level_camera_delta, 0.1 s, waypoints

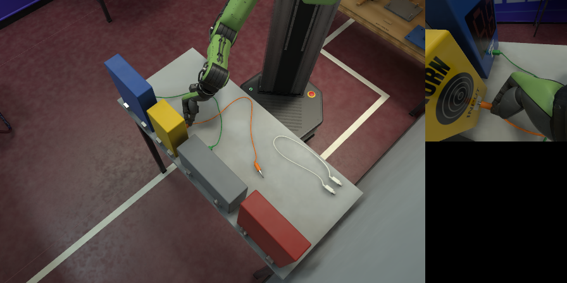R -117 976 554, -15 76 -63, -59 45 67, 0, tips 14 39 124, 16 54 126, 6 44 70, -10 41 62. Camera 1029, -3 90 44, 100 3 0

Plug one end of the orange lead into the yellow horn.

R493500492499499500500t502506498i502489496m500500500r500500500
